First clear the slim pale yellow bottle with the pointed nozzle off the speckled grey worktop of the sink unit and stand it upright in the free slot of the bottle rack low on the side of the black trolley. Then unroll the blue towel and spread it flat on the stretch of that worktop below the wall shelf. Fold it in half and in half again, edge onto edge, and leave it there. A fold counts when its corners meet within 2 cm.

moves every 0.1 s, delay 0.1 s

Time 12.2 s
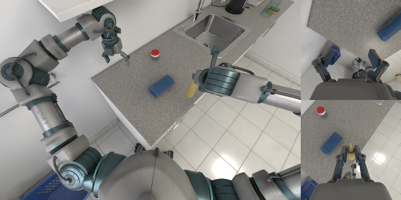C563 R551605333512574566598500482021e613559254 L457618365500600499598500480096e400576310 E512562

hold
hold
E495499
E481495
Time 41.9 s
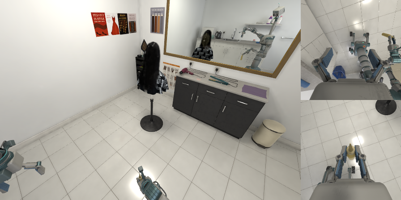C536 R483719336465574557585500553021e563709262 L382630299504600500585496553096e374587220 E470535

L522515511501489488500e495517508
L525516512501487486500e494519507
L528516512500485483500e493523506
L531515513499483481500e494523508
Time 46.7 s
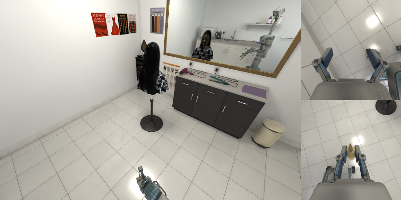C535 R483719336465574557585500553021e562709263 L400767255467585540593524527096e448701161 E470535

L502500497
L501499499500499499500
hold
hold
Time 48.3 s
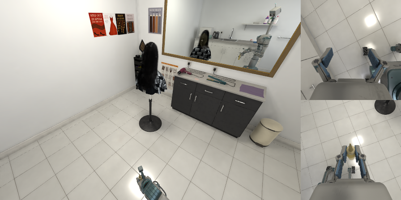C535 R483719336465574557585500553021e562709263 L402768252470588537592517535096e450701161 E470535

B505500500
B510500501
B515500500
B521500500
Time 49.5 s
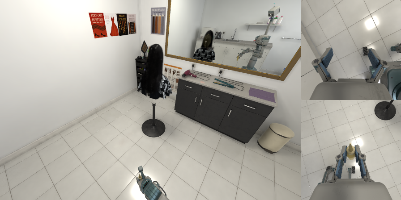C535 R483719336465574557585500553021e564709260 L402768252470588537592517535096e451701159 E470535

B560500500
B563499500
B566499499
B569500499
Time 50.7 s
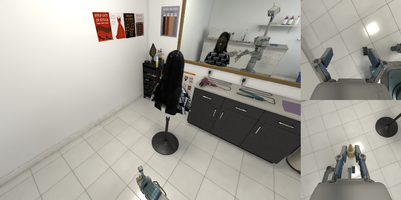C535 R483719336465574557585500553021e565709259 L402768252470588536592517535096e451701157 E470535

B574500500
B572500499
B571500499
B569500500
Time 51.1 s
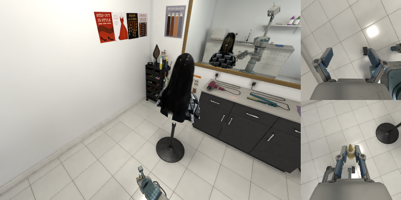C535 R483719336465574557585500553021e565709259 L402768252470588536592517535096e451701157 E470535

B566500500
B564500500
B561500500
B558500500
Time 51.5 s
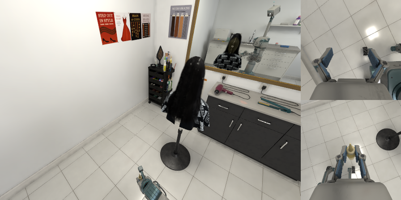C535 R483719336465574557585500553021e564709259 L402768252470588537592517535096e451701158 E470535

B554500500
B550500500
B546500500
B542500500
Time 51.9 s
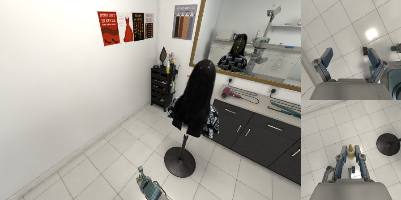C536 R483719336465574557585500553021e563709262 L402768251470588536592517535096e450701160 E470535

B537500500
B532500500
B528500500
B523500500
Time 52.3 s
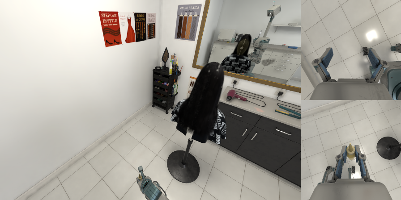C536 R483719336465574557585500553021e563709262 L402768251470588536592517535096e450701160 E470535

B517500500
B512500500
B507500500
hold
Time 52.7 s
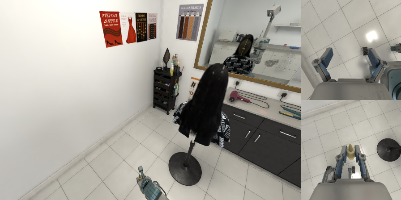C535 R483719336465574557585500553021e563709262 L402768252470588536592517535096e450701160 E470535

B503500500
B508500500
B514500500
B519500500
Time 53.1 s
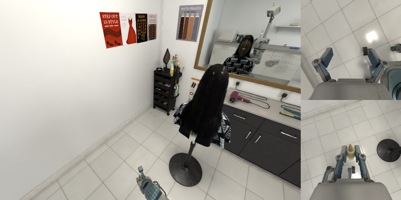C535 R483719337465574557585500553021e562709263 L401768252470588537592517535096e449701161 E470535

B525500500
B529500500
B534500500
B539500500
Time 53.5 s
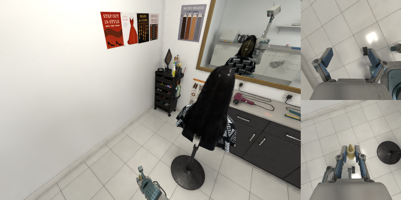C535 R483719337465574557585500553021e562709263 L401768252470588537592517535096e449701161 E470535

B544500500
B547500501
B550500501
B555500500
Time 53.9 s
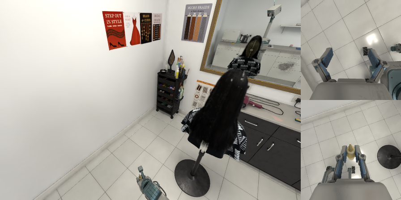C535 R483719336465574557585500553021e564709260 L402768252470588537592517535096e450701159 E470535

B558500500
B562500501
B564500501
B567500500
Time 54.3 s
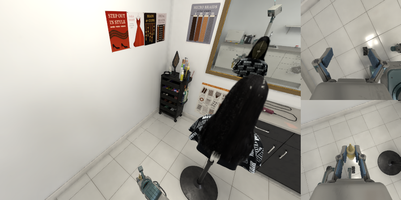C535 R483719336465574557585500553021e564709260 L402768252470588537592517535096e451701158 E470535

B569500500
B571500501
B572500501
B574500501
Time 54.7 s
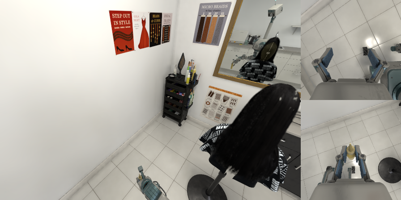C535 R483719336465574557585500553021e562709262 L402768252470588536592517535096e449701161 E470535

B574500500
B575500500
B575500501
B575500501
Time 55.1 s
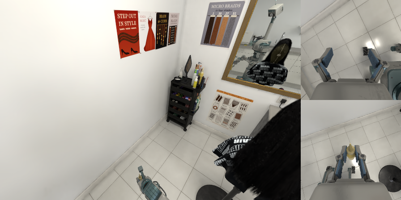C535 R483719336465574557585500553021e562709262 L402768252470588537592517535096e449701161 E470535

B575500501
B574500500
B572500500
B570500501
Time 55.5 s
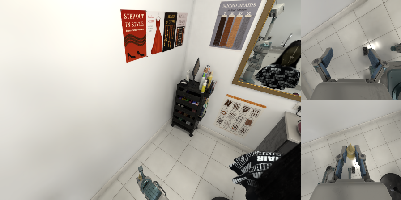C535 R483719336465574557585500553021e562709262 L402768252470588537592517535096e449701161 E470535

B569501501
B566500500
B563500500
B560500501
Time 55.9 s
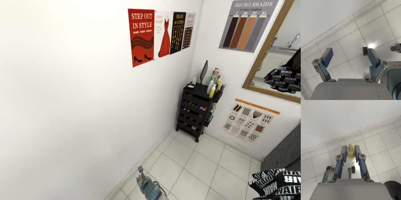C535 R483719336465574557585500553021e565709259 L402768252470588536592517535096e451701158 E470535

B557500501
B554500500
B549500500
B546500500
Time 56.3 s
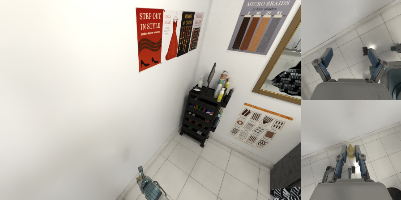C536 R483719336465574557585500553021e564709259 L402768251470588536592517535096e451701158 E470535

B542500501
B537500501
B532500500
B527500500
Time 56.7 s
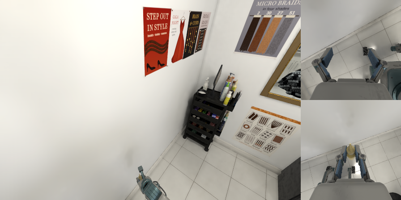C536 R483719336465574557585500553021e564709260 L402768251470588536592517535096e451701159 E470535

B523500500
B518500500
B513500500
B507500500
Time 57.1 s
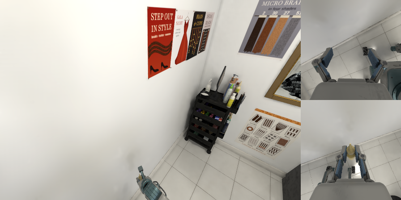C536 R483719336465574557585500553021e563709261 L402768251470588536592517535096e450701160 E470535

B502500499
B500500493
B500500483
B500500471
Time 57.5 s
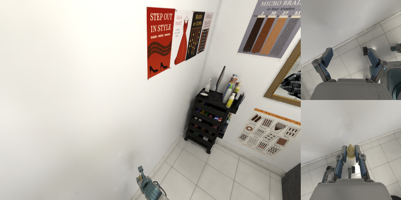C535 R483719336465574557585500553021e562709263 L402768252470588537592517535096e450701161 E470535

B500500461
B500500452
B500500444
B500500436
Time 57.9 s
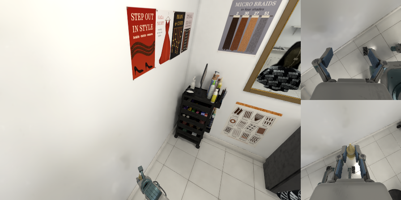C535 R483719336465574557585500553021e562709264 L402768252470588537592517535096e451701160 E470535

B500500429
B500500425
B500500422
B500500420
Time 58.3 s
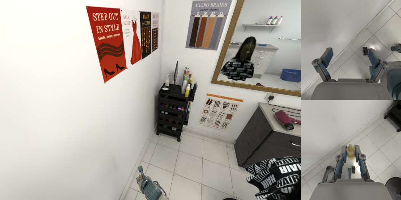C535 R483719336465574557585500553021e561709264 L402768252470588536592517535096e451701159 E470535

B500500420
B500500422
B500500426
B500500431
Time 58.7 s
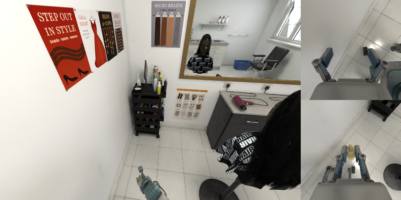C535 R483719336465574557585500553021e561709264 L402768252470588536592517535096e451701159 E470535

B500500437
B500500445
B500500453
B500500462
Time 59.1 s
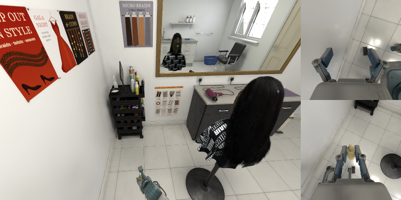C535 R483719336465574557585500553021e562709264 L402768252470588536592517535096e450701160 E470535

B500500474
B500500485
B500500494
B500500498
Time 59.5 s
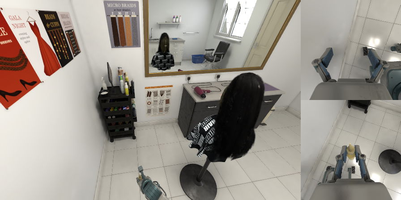C535 R483719336465574557585500553021e562709263 L402768252470588536592517535096e449701161 E470535

B500500498
B500500497
B500500495
B500500494
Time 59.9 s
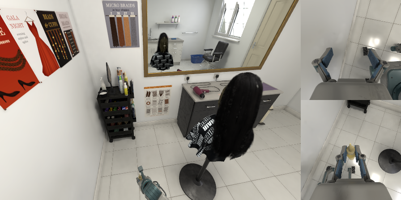C535 R483719336465574557585500553021e562709263 L402768252470588537592517535096e449701161 E470535

B500500492
B500500491
B500500490
B500500489
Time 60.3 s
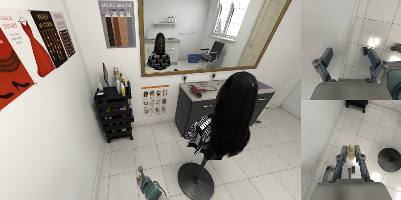C535 R483719336465574557585500553021e562709263 L402768252470588537592517535096e450701161 E470535

B500500487
B500500486
B500500486
B500500485
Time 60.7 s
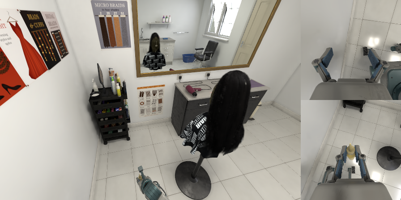C535 R483719336465574557585500553021e562709263 L402768252470588537592517535096e450701161 E470535

B500500484
B500500483
B500500483
B500500483
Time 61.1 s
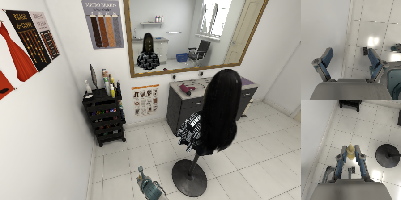C535 R483719336465574557585500553021e562709263 L402768252470588537592517535096e450701161 E470535

B500500482
B500500482
B500500482
B500500482
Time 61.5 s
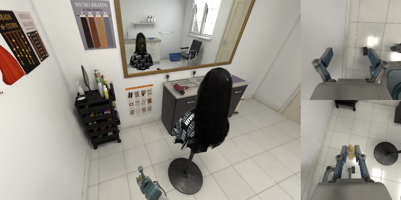C535 R483719336465574557585500553021e562709263 L402768252470588536592517535096e450701161 E470535

B500500483
B500500483
B500500483
B500500483
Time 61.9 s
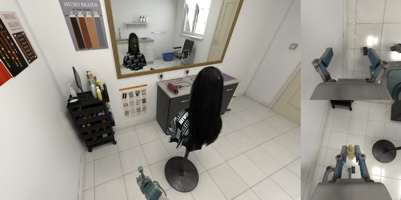C535 R483719336465574557585500553021e562709263 L402768252470588536592517535096e450701161 E470535

B500500485
B500500485
B500500486
B500500487
